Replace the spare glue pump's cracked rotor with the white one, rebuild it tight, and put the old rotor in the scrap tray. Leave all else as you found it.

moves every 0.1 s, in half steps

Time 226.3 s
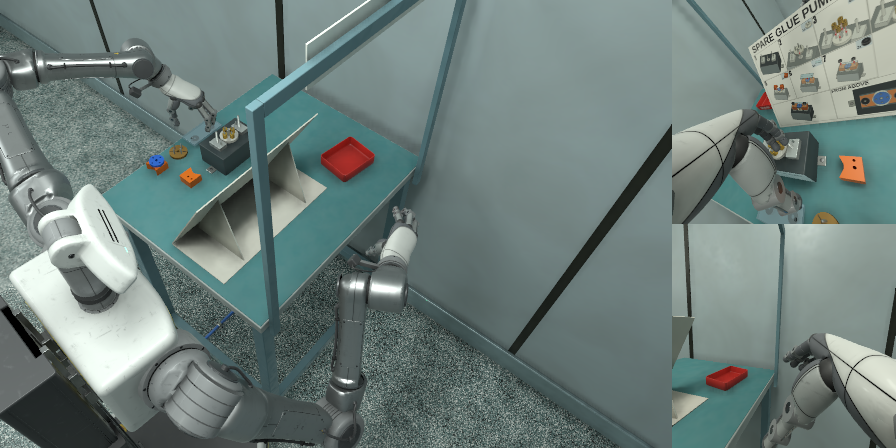C554 R542764443479570568561455565104t509490633i525612635m507613635r489613631e516810341 L412769532499600500400499496068t512492634i526408636m507409635r489456571e320699487

L415516472501422498500t502490500i500504500m500505500
L415520472501420498500t501496500i500504500m500504500
L414532473500420500500t501496500i500503500e423542424
L416542474500424500500t500498500m500502500e443540434
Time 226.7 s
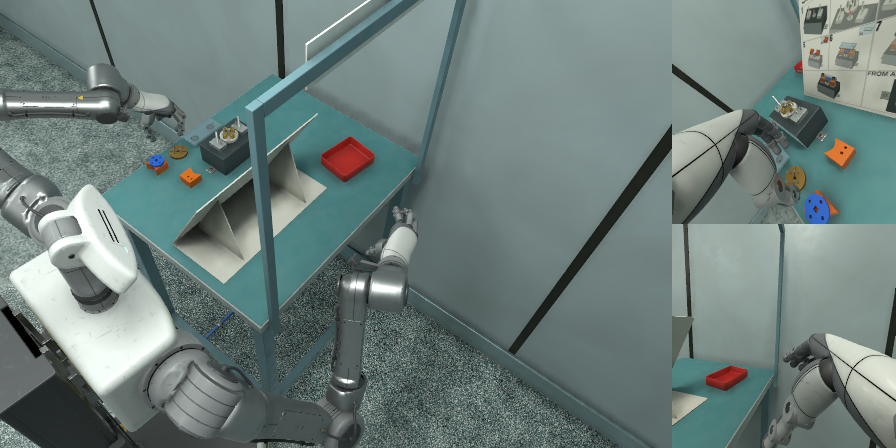C554 R543764442479570568561455565104t509490633i525612635m507613635r489613631e516810341 L394775527500600500419500442055t513485634i526414636m507414635r489456571e300708470

L432556479500438500500t500500501i500501500
L450564484500454500500t500499500i500501500m500501500
L473544492502476501500m500499500
L490516497502492501500
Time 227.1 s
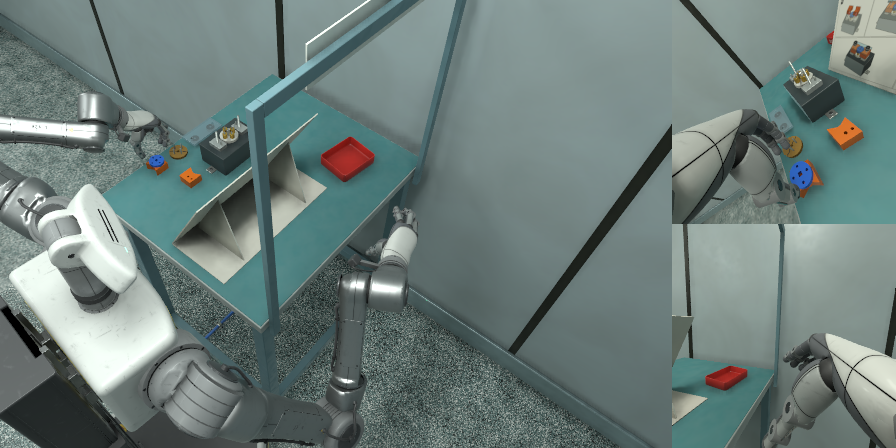C554 R543764443479570568561455565104t509490633i525612635m507613635r489613631e516810341 L385785525500600500438500421053t513484634i526415636m507414635r489456571e294712462

hold
hold
Lm500501500
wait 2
L501528498500502500500e514482517
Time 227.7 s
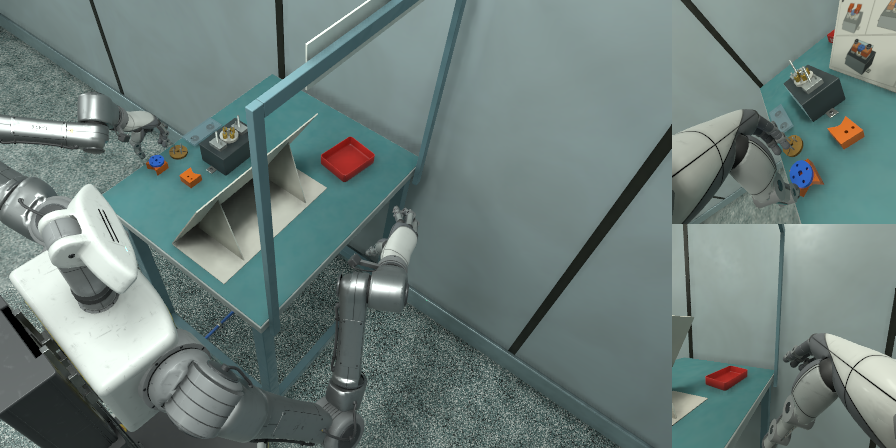C554 R543764443479570568561455565104t509490633i525612635m507613635r489613631e516810341 L385786525500600500438500421053t513484634i526415636m507415635r489456571e294712462

L501556498500504500500e525472530
L500554496500504500500e524478527
L500536496e516488520
L500516496
